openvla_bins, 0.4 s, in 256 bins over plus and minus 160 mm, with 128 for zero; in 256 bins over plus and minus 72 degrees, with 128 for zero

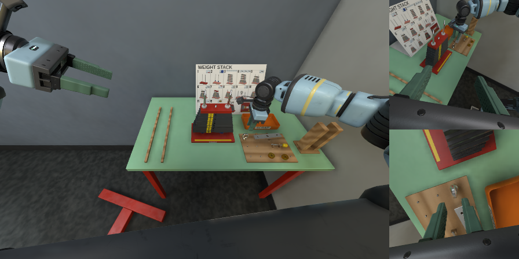R 275 -17 641, 0 66 75, 11 -75 65, 26. L -212 -112 305, 80 16 58, 31 72 -62, 74. Base. Head -7 49. Camera 587, 0 -66 -75

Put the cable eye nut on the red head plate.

126 150 153 128 129 129 61 128 128 128 128 128 128 171 128 128 128 128 128
